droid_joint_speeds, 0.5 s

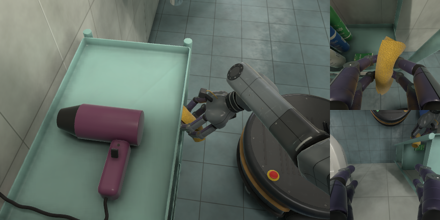R joints 113 30 -93 85 109 -100 -34, 680 -90 943, 0 0 -100, 0 100 0, 151, tips 22 -87 176, 22 87 176, -22 87 176, -22 -87 176. L joints 84 65 -113 129 -156 59 -5, 550 172 577, 68 -4 -73, -6 -100 -1, 15, tips 22 17 176, 22 -17 176, -22 -18 175, -22 18 176. Torso joints 391. Camera 538 698 1356, 9 -58 -81, -99 -15 -1

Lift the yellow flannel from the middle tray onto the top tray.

[0.00, 0.00, 0.00, 0.00, 0.00, 0.00, 0.00, 0.00, 0.000, 0.000, 0.000, 0.000, 0.000, 0.000, 0.000, 0.000, 0.000, 0.000, 0.000, 0.000, -0.11, -0.29, 0.06, -0.50, -0.10, -0.26, 0.02, 0.90, 0.000, 0.000, 0.000, 0.000, 0.000, 0.000, 0.000, 0.000, 0.000, 0.000, 0.000, 0.000, 0.000]
